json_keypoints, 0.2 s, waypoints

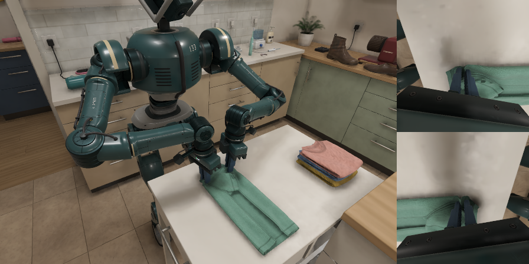R 383 -45 837, 2 8 -100, -99 -16 -3, 9. L 382 58 836, 3 -10 -99, 98 -19 5, 9. Base. Camera 827 -346 1402, -70 43 -57, 52 85 0
{"right": {"points": [380.5, -55.3, 956.2, 397.1, -42.8, 837.1, 368.7, -47.5, 836.1]}, "left": {"points": [378.3, 70.1, 955.7, 396.6, 55.4, 837.1, 368.2, 60.9, 835.6]}, "base": [0.0, 0.0, 0.000]}

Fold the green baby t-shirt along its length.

{"right": {"points": [384.5, -55.1, 951.2, 400.6, -42.7, 832.0, 372.4, -47.3, 831.2]}, "left": {"points": [382.0, 70.1, 951.7, 397.8, 56.0, 833.0, 374.2, 60.6, 831.7]}}
